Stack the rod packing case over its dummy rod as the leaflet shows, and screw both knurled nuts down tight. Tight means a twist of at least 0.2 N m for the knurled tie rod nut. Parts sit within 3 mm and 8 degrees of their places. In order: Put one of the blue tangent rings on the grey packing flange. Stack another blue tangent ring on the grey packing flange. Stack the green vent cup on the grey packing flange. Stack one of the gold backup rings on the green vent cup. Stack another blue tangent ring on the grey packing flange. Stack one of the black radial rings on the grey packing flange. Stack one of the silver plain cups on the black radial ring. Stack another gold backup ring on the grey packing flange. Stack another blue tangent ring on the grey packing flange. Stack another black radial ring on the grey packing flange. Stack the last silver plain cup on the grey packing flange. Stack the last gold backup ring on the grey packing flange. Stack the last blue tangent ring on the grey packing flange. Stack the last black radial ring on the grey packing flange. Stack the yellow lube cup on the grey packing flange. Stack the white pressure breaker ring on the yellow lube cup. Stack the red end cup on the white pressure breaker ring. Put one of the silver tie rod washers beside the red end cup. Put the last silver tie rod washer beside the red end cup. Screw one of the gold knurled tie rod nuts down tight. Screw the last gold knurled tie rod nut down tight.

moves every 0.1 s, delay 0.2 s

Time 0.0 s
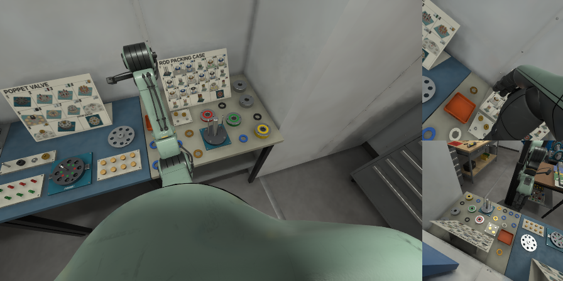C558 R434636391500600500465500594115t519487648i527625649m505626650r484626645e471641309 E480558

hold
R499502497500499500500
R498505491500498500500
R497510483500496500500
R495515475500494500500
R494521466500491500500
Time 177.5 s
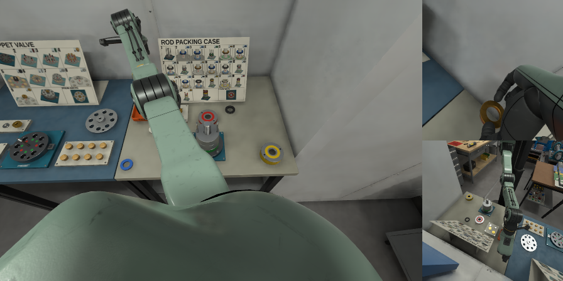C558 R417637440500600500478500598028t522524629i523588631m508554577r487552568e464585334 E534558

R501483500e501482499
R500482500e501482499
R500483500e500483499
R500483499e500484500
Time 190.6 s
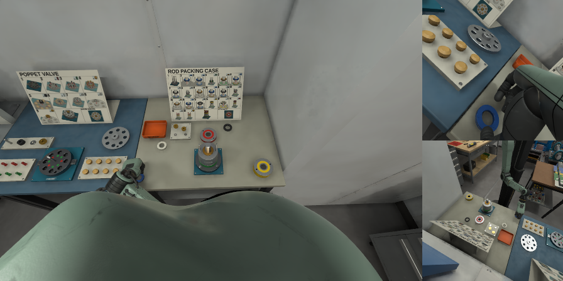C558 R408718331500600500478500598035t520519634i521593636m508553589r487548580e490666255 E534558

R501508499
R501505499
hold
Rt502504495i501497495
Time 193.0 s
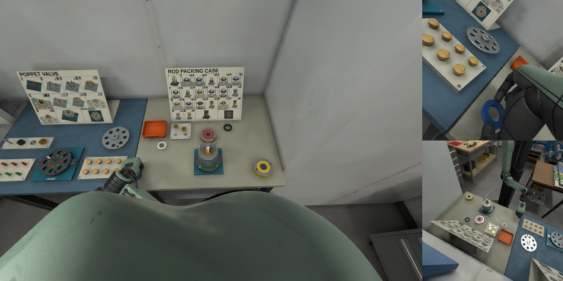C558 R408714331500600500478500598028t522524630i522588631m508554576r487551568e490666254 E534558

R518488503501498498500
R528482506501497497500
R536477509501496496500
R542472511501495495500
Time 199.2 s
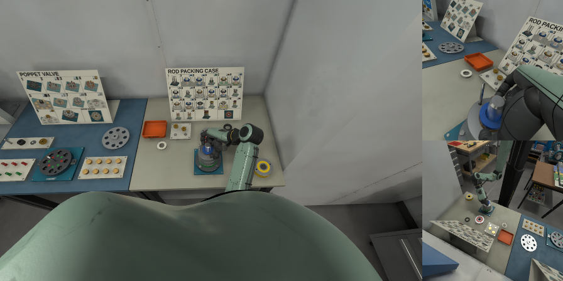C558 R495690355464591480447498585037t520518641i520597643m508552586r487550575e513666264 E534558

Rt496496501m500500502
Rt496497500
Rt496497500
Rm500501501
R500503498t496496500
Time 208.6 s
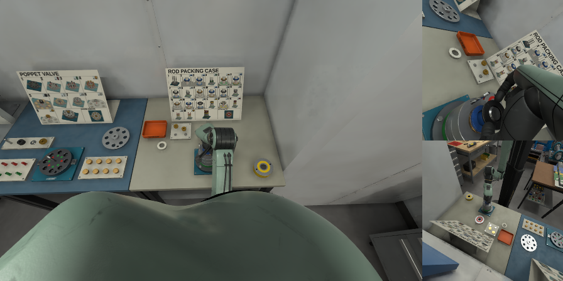C558 R495682355509599505447501585028t523524630i522588630m508554576r486551568e507667254 E534558

R500506500
hold
hold
R500500500
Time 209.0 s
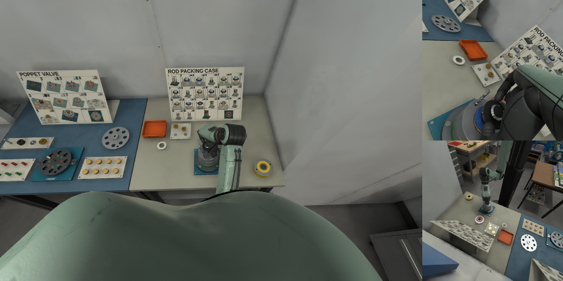C558 R495684354497600497447501585028t522524630i522588631m508554576r486551568e509667258 E534558

Rt499515495i503485495
R500500500500500501500
R500501500498500504500
R501504500495500508500
R502507501492500513500
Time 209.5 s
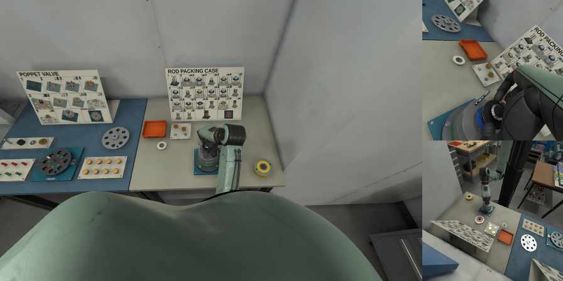C558 R495684354496600496447501585028t521524630i523588631m508554576r486551568e509667258 E534558

R502509501490500516500
R501508501491500514500
R501507501494500509500
R500505501497500504500
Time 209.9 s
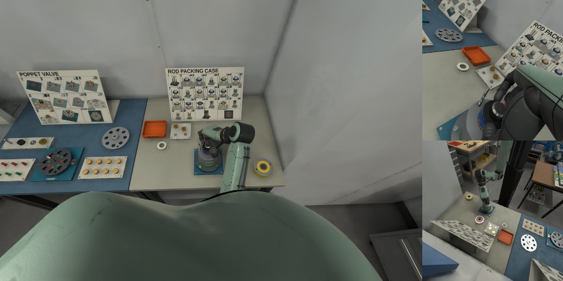C558 R495687354479597486446501584028t520524629i523588631m508554576r486551568e511666262 E534558

hold
hold
Rt501512496i501489496
Rt500504499i500496499
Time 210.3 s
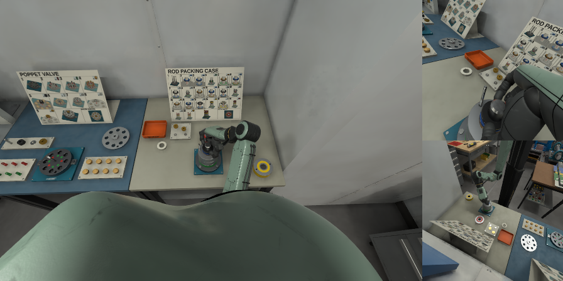C558 R494688355470593480446501584028t521524630i523588631m508554575r486551568e512666265 E534558

Rt500499500i500501500
hold
R499502499t499499500
Rt499498500i500502500
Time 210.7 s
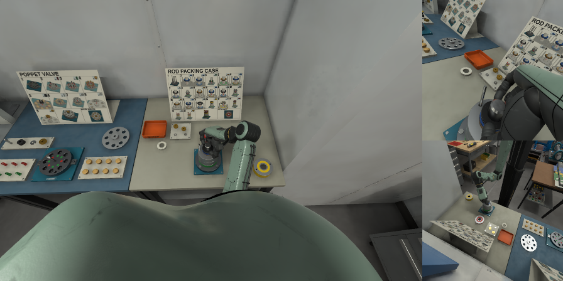C558 R495688355471594480446501584029t521523630i523588631m508554575r486551568e512666264 E534558

Rt499496503i500504502
Rt498494508i498504507m500498504r500499503
Rt496494512i497505511m500499507r500498507
Rt498497509m500499512r500497508
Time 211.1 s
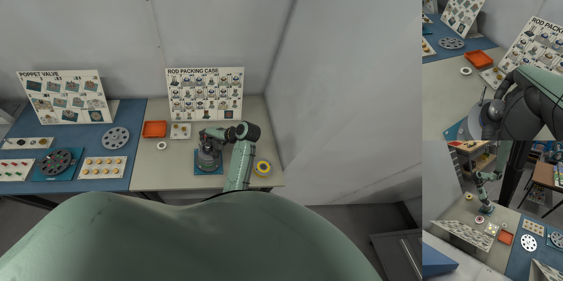C558 R495688354470593480446501584035t520519633i523592634m508554576r486551568e512666264 E534558

Ri498504506m500501510r500498507
Rt500500501m500500509r500499505
Rt501500500m500501509
Rt502499500m500501510r500500502
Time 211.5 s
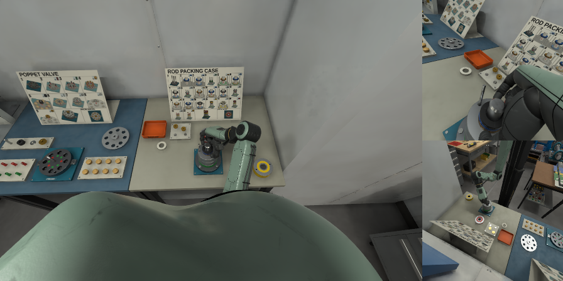C558 R495688354470593480447501585040t518516642i520598644m508553586r486548578e512666264 E534558

Rt501498501m500502509
R496501498
R496500498m499501504
R497498498502499496500m499501503
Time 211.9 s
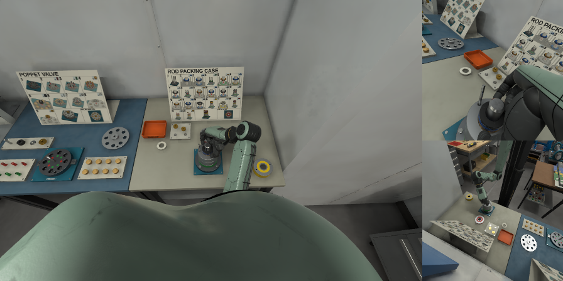C558 R495688354470593480447501585043t519514643i519598644m508554596r486548579e512666264 E534558

R497495497505499492500m499500502
R496490497508500488500m500499500
R495485496510500484500m500498498
R496479495510500485500m501498496
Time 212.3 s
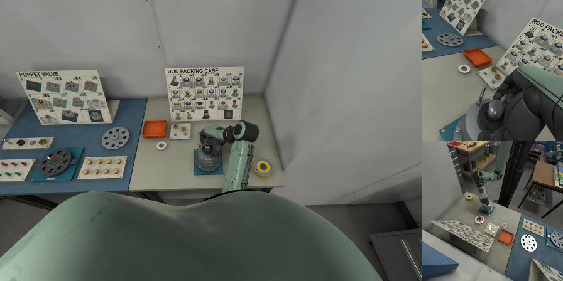C558 R495687354477596484446501584044t519514643i520598644m507555599r486548579e511666263 E534558

R497477496508500488500m501498496
R500479500504500493500m501499493
R501485502
R501492502
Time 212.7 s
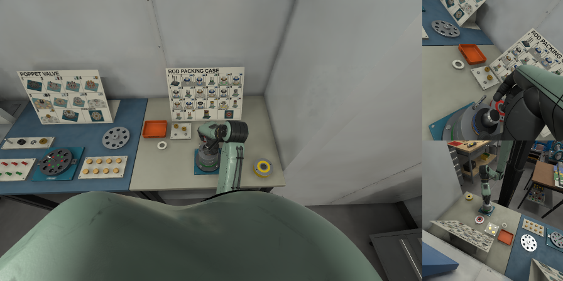C558 R495677355497600497447501585043t519514643i519598644m508553593r486548580e509666262 E534558

R500497500500499500500
hold
hold
hold
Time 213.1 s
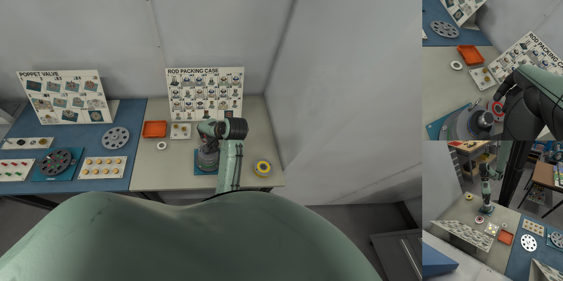C558 R495675355497600497446501584042t519514643i519598644m508553590r486548580e509666263 E534558

Rt501497501i501504502m499500505r500500501
Rt501489505i502513506m499503524r500498515
Rt501482506i505519506m497527549r498513545
Rt499480503i506517503m497564552r497546562
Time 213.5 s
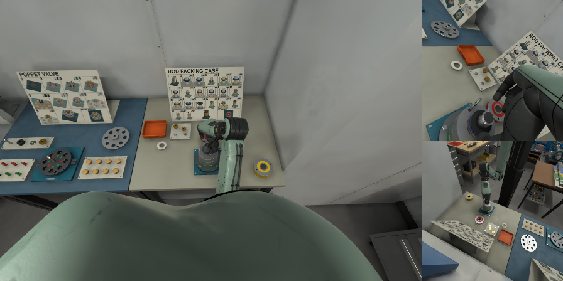C558 R495675355497600497446501584049t520510645i520604647m508552598r487547583e509666262 E534558

Rt502486500i506513499m499561533r497574547
R500500500t500491498m500540509r499564519
Rm501519500r501530502
Rm500510500r500512498
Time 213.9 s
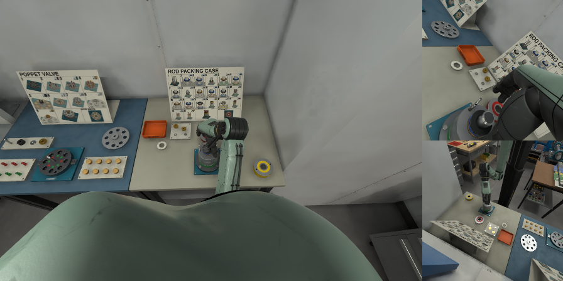C558 R495675355497600497446501584109t521490648i527623650m505613650r483604647e509666263 E534558

Rr500505499
hold
hold
R507501499t500503501i500497501m500497500r500498500
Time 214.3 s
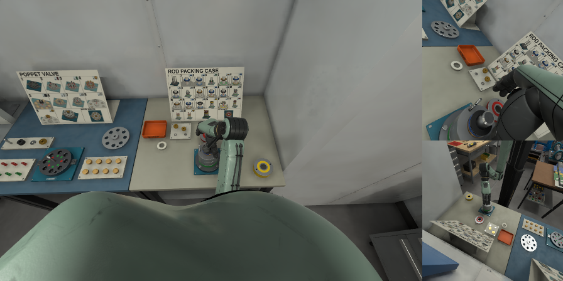C558 R495675355497600497446501584115t520487647i527625649m505625650r484625646e509666263 E534558

R515502497500501500500
R526504495
R537506494501501499500
R547511493501502499500
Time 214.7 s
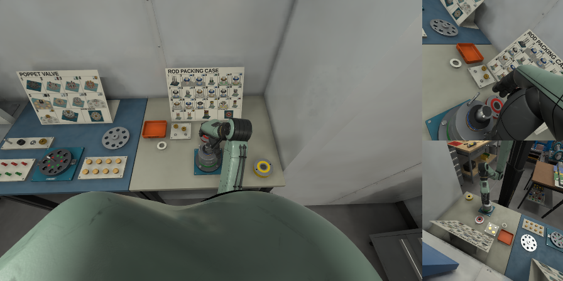C558 R502676353497600497447501585114t520489648i527622650m505623650r484624645e511666261 E534558

R552516492500502499500
R553522492500503499500
R552527492
R551529492500502498500
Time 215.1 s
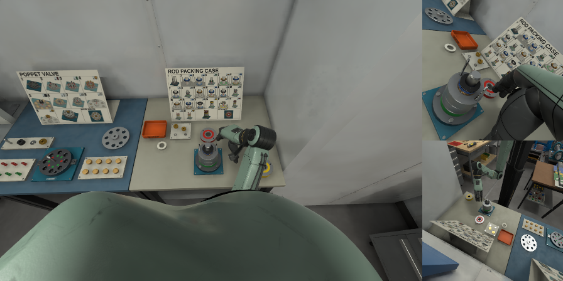C558 R523683350497600498450500587114t520490648i527622650m505623650r484624645e514667258 E534558

R550529492501502498500
R550529493501503498500
R550529493
R545526493500502498500
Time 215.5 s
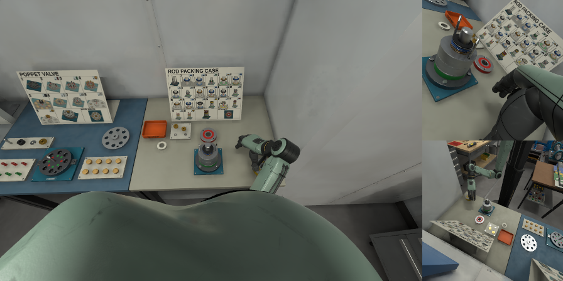C558 R546696347498600500453499588114t520490648i527622650m505623650r484624645e517666257 E534558

R537523494500502498500
R526517496
R517510497500501498500
R508504498
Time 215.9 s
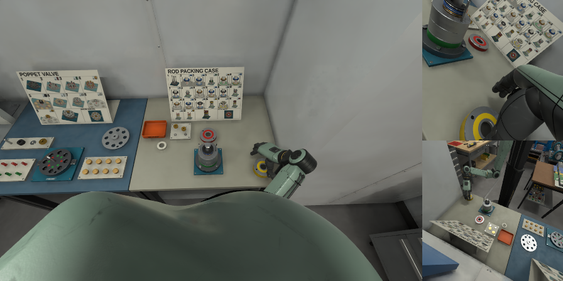C558 R561706344499600500455500589114t520490648i527622650m505623650r484624645e521666259 E534558

hold
hold
hold
R499504500
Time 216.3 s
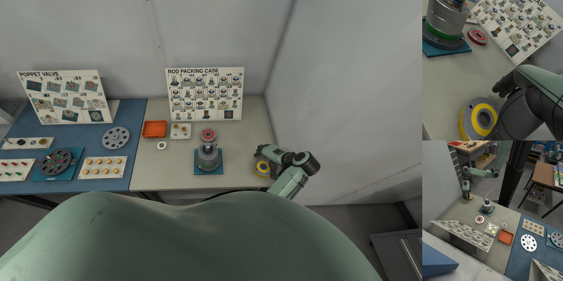C558 R565707344500600500455500589114t520490648i527622650m505623650r484624645e523665259 E534558

R499509500
R499514500
R500517500
R500515500
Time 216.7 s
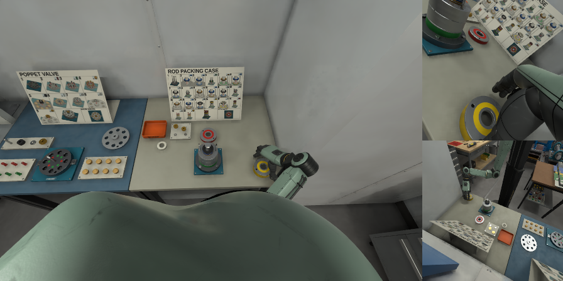C558 R564711344500600500455500590114t520490648i527622650m505623650r484624645e522666259 E534558

R500510500
R500505500
hold
hold
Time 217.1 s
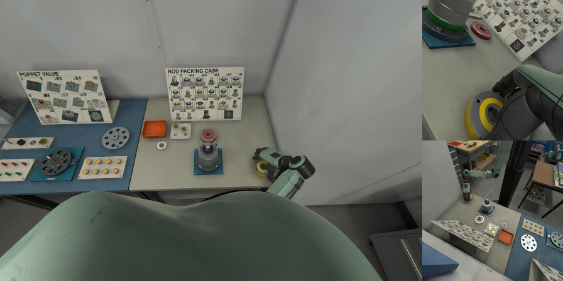C558 R564716344500600500455500589114t520490648i527622650m505623650r484624645e522666258 E534558

Rt500504501m500499500r500498500
Rt500508501i500496500m500495500r500495500
Rt500510501i500493500m500492500r500492500
Rt499511500i500491500m500490500r500490500
R499500501t499509500i500491500m500490500r500489500
Rt500501500i500490500m500489500r500489500
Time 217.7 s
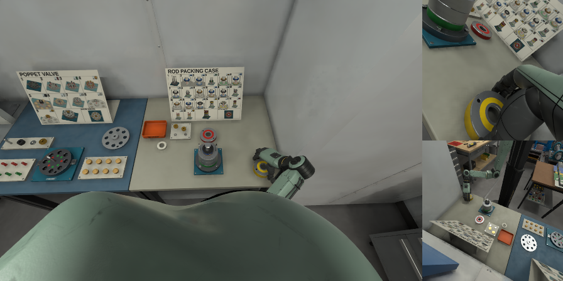C558 R564716344500600500455500589101t520497649i527617651m505618650r484619645e522666258 E534558

R500500500i500502500m500501500r500496500
Rt500513501i500498501m500499500
Rt501528500i500492501m500497500
Rt501535498i499482500m500490499
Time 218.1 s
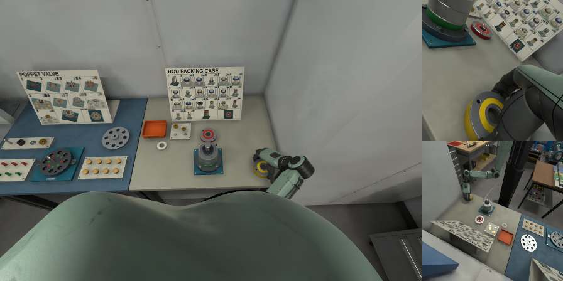C558 R564716344500600500455500589093t520499649i527611650m505611650r484607645e522666258 E534558

Rt501531498m500488499
Ri499481500m500487499
hold
Rt501531498
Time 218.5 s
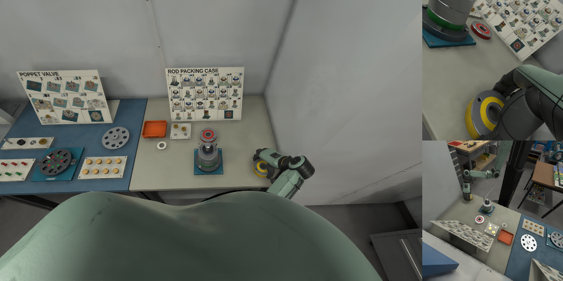C558 R564716344500600500455500589088t520505649i527612650m505612650r484607645e522666258 E534558

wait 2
R500499500
R500496500
R500492500
R501487500
R501483500
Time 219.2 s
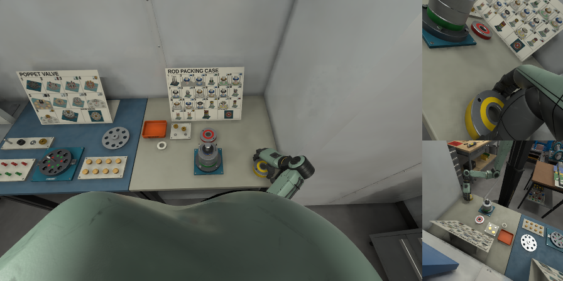C558 R564716344500600500455500589088t520504649i527611650m505612650r484607645e522666258 E534558

R500481500
R500482500
R500489500
hold
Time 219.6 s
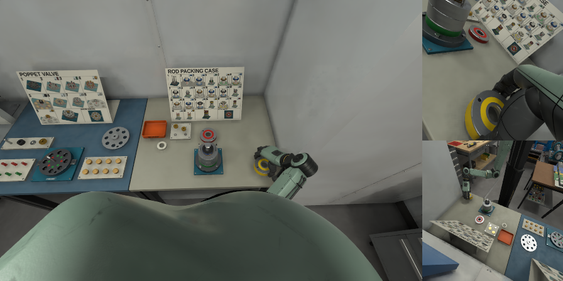C558 R565708344500600500455500589088t520504649i527611650m505612650r484607645e523665259 E534558

hold
R496496500
R491491500500501500500
R484485501500502500500
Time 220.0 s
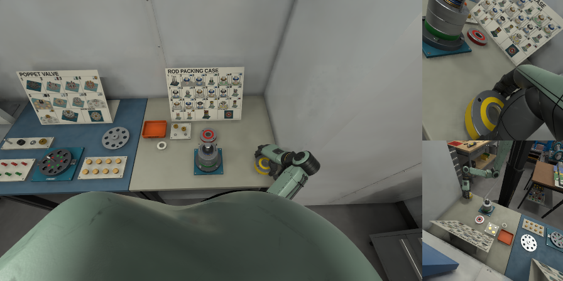C558 R564706344500600500455500590088t520504649i527611650m505612650r484607645e523665259 E534558

R478478503500503500500
R471472505500504500500
R465468506500505500500
R462465506500506500500
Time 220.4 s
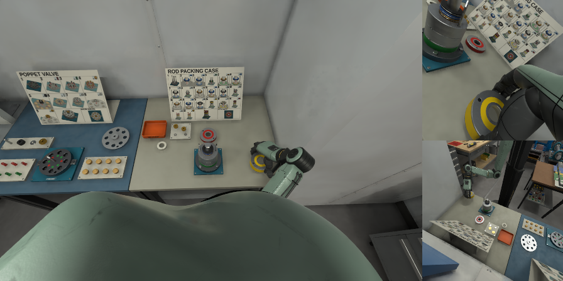C558 R557699345501600500459500591088t520504649i527611650m505612650r484607645e520666257 E534558

R462464506501506500500
R462464505500505500500
R462464505500505501500
R461465506500505501500
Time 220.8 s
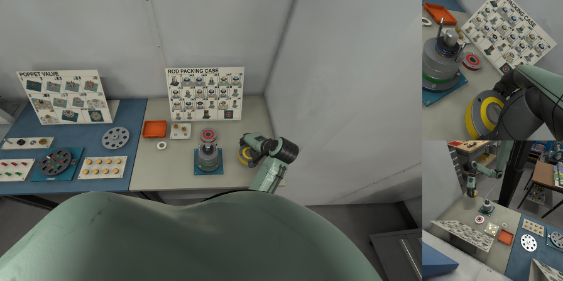C558 R540685347501600500467501594088t520504649i527611650m505612650r484607645e515667255 E534558

R459467507500506500500t500531498m501488500
R457472507500506500500
R454477506500505501500
R455484507500505501500
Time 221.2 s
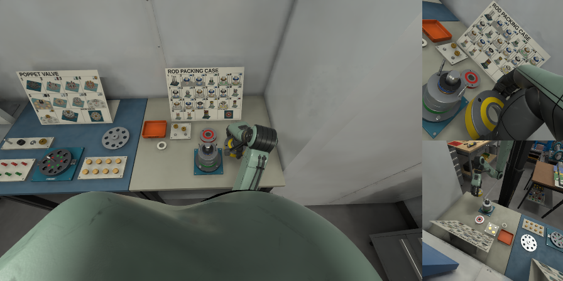C558 R520669350502600499477501597088t519504649i527611650m505612650r484607645e512667259 E534558

R457491507500505500500
R463498505500504500500
R470502503501502501500
R480506502501501501500
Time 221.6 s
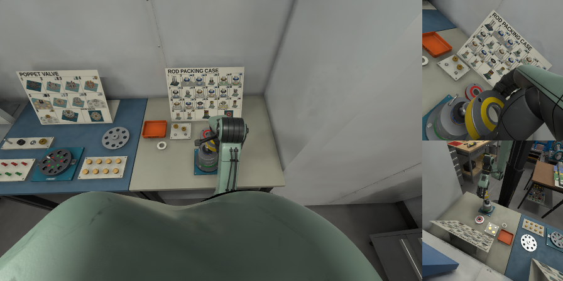C558 R501665353502600499485502599088t519504649i527611650m505612650r484607645e508666262 E534558

R489507501500501500500
R495506500
R499504500
R500502500501500501500
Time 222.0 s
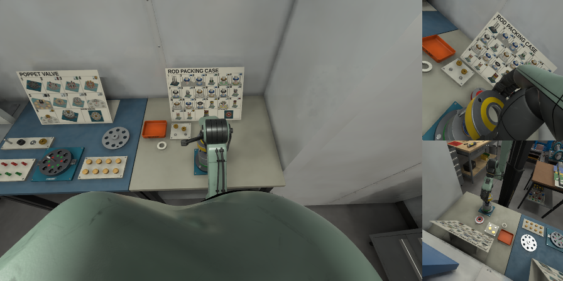C558 R495668354502600499486501599088t519504649i527611650m505612650r484607645e506666260 E534558

hold
hold
hold
R500504499500500499500
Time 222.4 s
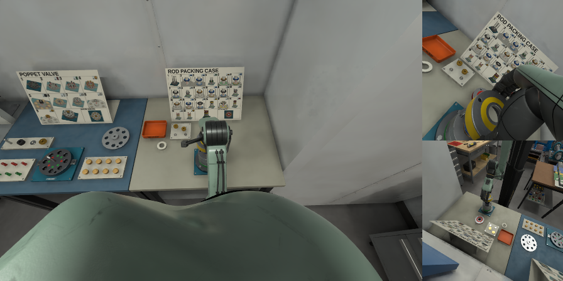C558 R495669354501600500486501599088t519504649i527611650m505612650r484607645e506667259 E534558

R500509499500501497500
R499506499
hold
hold
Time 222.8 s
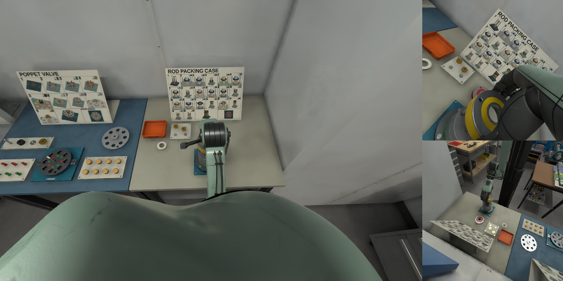C558 R495671354504600500487501599088t519505649i527612650m505612650r484607645e506667257 E534558

R500499499
R500500499
R500503500
R500508500
R499515499
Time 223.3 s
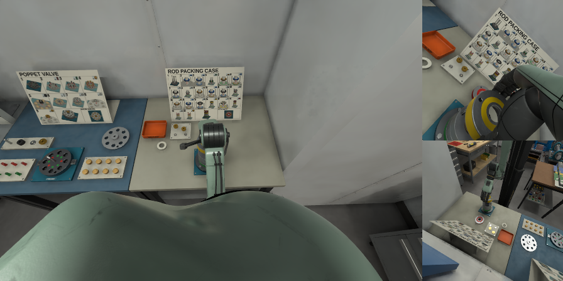C558 R495672354504600500487501599088t519505649i527612650m505612650r484607645e506667257 E534558

R499522499500500499500
R499524499
R499521498
R500513498t502530498i499481501m501487499
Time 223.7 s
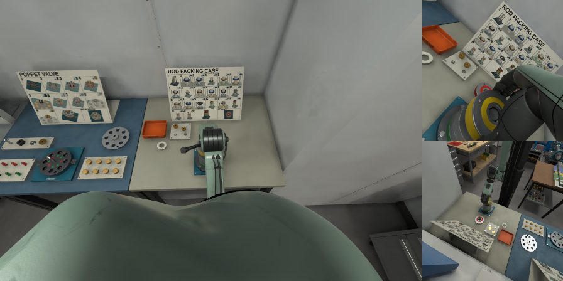C558 R494682354505600499487501599088t519505649i527612650m505612650r484607645e506668251 E534558

R500507499
hold
R499500499
hold
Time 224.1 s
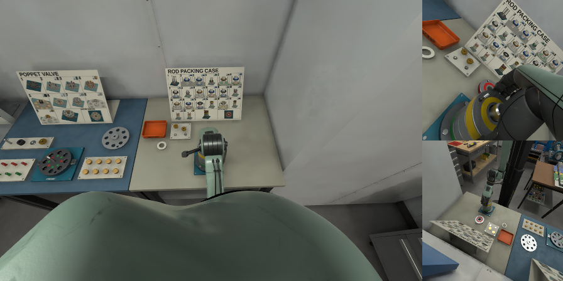C558 R494686354505600499487501599088t519505649i527612650m505613650r484607645e506668248 E534558

hold
R500499499t501515500i499490501m501493500
R499499499t499500500i500499500m500499500
Rt500499500i500501500m500501500r500501500
hold
Rt501500500i500501500m500501500r500502500
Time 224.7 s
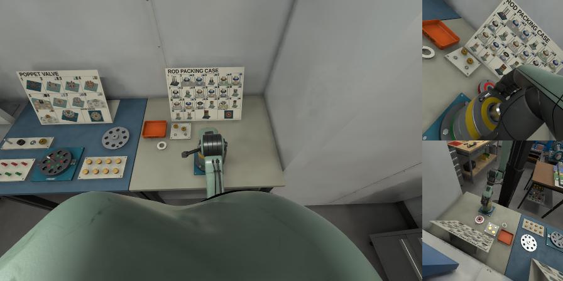C558 R494686354505600500487501599092t518503649i527614650m504614650r484608645e506668248 E534558

Rt500499500r500502500
Rt500495500i500505500m500504500r500506500
Rt501489500i500505501m501509500r500511500
Rt501488499i500509499m501511499r500514500
Ri500505499m501506499r500509500
Ri500502499m500501499r500505500
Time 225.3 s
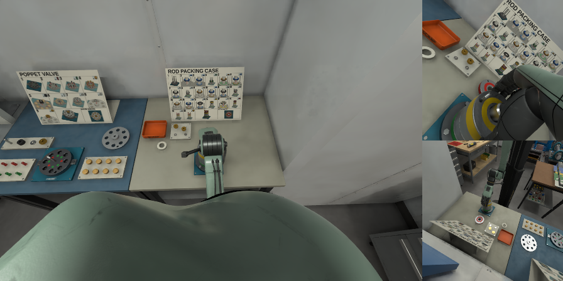C558 R494686354505600499487501599108t519494649i527620650m505621650r484617646e506668248 E534558

Rm500498500r500501500
hold
hold
R501496500i500505498
